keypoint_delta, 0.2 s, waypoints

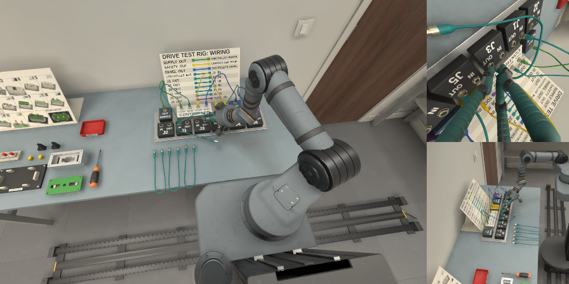R -35 826 583, -60 68 42, -78 -38 -49, 17. Base. Head -8 62. Camera 908, 0 88 47, 100 0 0

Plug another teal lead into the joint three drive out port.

R500504500487494492513506508 E499500
